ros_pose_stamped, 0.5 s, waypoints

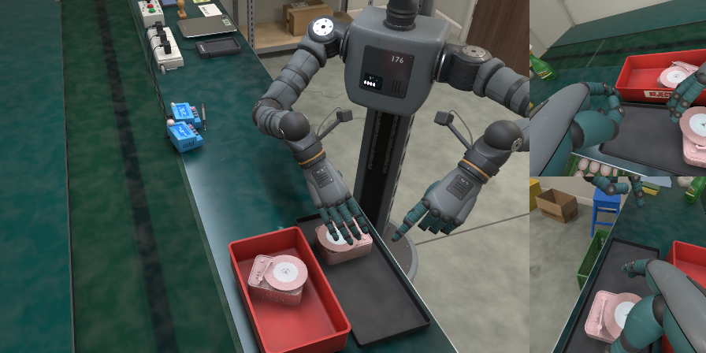R 473 47 116, -35 31 -88, 74 67 -6, 96, tips 6 -17 120, 22 117 119, 4 120 123, -15 130 111, -36 120 89. L 524 191 181, 3 -32 -95, -98 18 -10, 0, tips 33 -78 94, 28 -110 122, 5 -40 64, -10 -38 59, -22 -37 54. Camera 1229 219 867, -67 -34 -66, -45 89 0
right_pose: {position: {x: 0.4728, y: 0.0473, z: 0.1163}, orientation: {x: -0.403, y: -0.883, z: -0.071, w: 0.232}}
right_gripper: {position: 0.0960}
right_thumb: {thumb_x: 0.0062, thumb_y: -0.0166, thumb_z: 0.1203}
right_index: {index_x: 0.0222, index_y: 0.1170, index_z: 0.1190}
right_middle: {middle_x: 0.0035, middle_y: 0.1199, middle_z: 0.1227}
right_ring: {ring_x: -0.0150, ring_y: 0.1297, ring_z: 0.1105}
right_little: {little_x: -0.0360, little_y: 0.1204, little_z: 0.0891}
left_pose: {position: {x: 0.5242, y: 0.1914, z: 0.1813}, orientation: {x: 0.626, y: -0.763, z: 0.136, w: 0.089}}
left_gripper: {position: 0.0000}
left_thumb: {thumb_x: 0.0328, thumb_y: -0.0784, thumb_z: 0.0944}
left_index: {index_x: 0.0283, index_y: -0.1096, index_z: 0.1217}
left_middle: {middle_x: 0.0055, middle_y: -0.0399, middle_z: 0.0640}
left_ring: {ring_x: -0.0100, ring_y: -0.0375, ring_z: 0.0589}
left_little: {little_x: -0.0220, little_y: -0.0373, little_z: 0.0543}

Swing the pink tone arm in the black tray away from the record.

right_pose: {position: {x: 0.4653, y: -0.0068, z: 0.1660}, orientation: {x: -0.457, y: -0.856, z: -0.087, w: 0.227}}
right_thumb: {thumb_x: 0.0061, thumb_y: -0.0162, thumb_z: 0.1206}
right_index: {index_x: 0.0221, index_y: 0.1170, index_z: 0.1189}
right_middle: {middle_x: 0.0036, middle_y: 0.1203, middle_z: 0.1235}
right_ring: {ring_x: -0.0150, ring_y: 0.1299, ring_z: 0.1104}
right_little: {little_x: -0.0360, little_y: 0.1205, little_z: 0.0890}
left_pose: {position: {x: 0.5241, y: 0.1913, z: 0.1814}, orientation: {x: 0.626, y: -0.763, z: 0.136, w: 0.089}}
left_thumb: {thumb_x: 0.0328, thumb_y: -0.0784, thumb_z: 0.0943}
left_index: {index_x: 0.0284, index_y: -0.1087, index_z: 0.1217}
left_middle: {middle_x: 0.0055, middle_y: -0.0399, middle_z: 0.0639}
left_ring: {ring_x: -0.0101, ring_y: -0.0373, ring_z: 0.0595}
left_little: {little_x: -0.0221, little_y: -0.0367, little_z: 0.0551}
